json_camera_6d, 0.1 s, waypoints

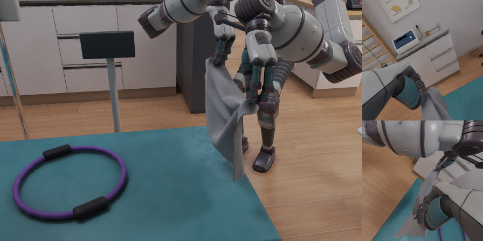R 130 -214 1077, -12 78 61, 16 63 -76, 0, tips 22 43 154, 33 62 155, 6 60 154. L 185 -62 804, -6 94 33, -18 -33 93, 0, tips 23 -49 152, 29 -70 155, 6 -67 154. Camera 688, 1 -87 -49
{"right": {"position": [0.130, -0.214, 1.077], "rotation": [0.980, -0.005, 0.201, 0.160, 0.627, -0.762], "gripper": 0.000, "thumb": [0.022, 0.043, 0.154], "index": [0.033, 0.062, 0.155], "middle": [0.006, 0.060, 0.154]}, "left": {"position": [0.185, -0.062, 0.804], "rotation": [-0.982, 0.001, -0.191, -0.181, -0.332, 0.926], "gripper": 0.000, "thumb": [0.023, -0.049, 0.152], "index": [0.029, -0.070, 0.155], "middle": [0.006, -0.067, 0.154]}}

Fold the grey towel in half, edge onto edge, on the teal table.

{"right": {"position": [0.120, -0.171, 1.101], "rotation": [0.980, -0.005, 0.201, 0.159, 0.629, -0.761], "gripper": 0.000, "thumb": [0.023, 0.066, 0.145], "index": [0.029, 0.047, 0.149], "middle": [0.007, 0.053, 0.150]}, "left": {"position": [0.175, -0.018, 0.829], "rotation": [-0.982, 0.004, -0.188, -0.178, -0.332, 0.926], "gripper": 0.000, "thumb": [0.024, -0.065, 0.146], "index": [0.029, -0.055, 0.149], "middle": [0.006, -0.063, 0.152]}}
